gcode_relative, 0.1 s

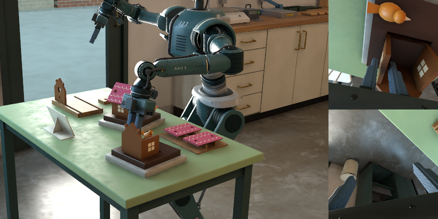R 428 -332 241, 40 -13 -91, 30 95 0, 110. L 476 554 90, 23 12 -97, -46 89 0, 20. Base. Camera 880 2028 678, -31 -90 -31, -95 32 3

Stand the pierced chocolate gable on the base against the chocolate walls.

T2 G91 G1 X0.5 Y-2.7 Z8.9 A0.0 B0.0 C-0.5 S20.3
